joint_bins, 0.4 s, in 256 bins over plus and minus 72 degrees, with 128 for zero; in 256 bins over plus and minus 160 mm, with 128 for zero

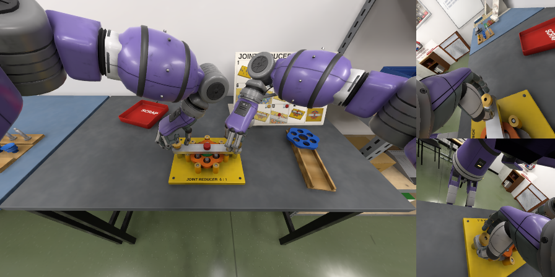R joints 120 32 -93 77 128 -92 -97, 488 -97 84, 0 0 -100, -79 62 0, 41, tips 14 19 124, 24 76 125, 6 75 126, -10 41 63. L joints 139 13 -118 90 104 -104 171, 490 100 84, 0 0 -100, 20 -98 0, 41, tips 15 -19 124, 24 -74 125, 6 -75 125, -10 -41 63. Torso joints 382. Base. Head 0 45. Camera 182 0 414, 71 0 -71, 0 -100 0

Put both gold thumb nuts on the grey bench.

128 145 129 149 124 158 170 107 128 128 128 128 128 128 128 128 128 128 128 129 133 135 127 152 105 138 101 107 128 128 128 128 128 128 128 128 128 128 128 129 128 128 128 128 128 128
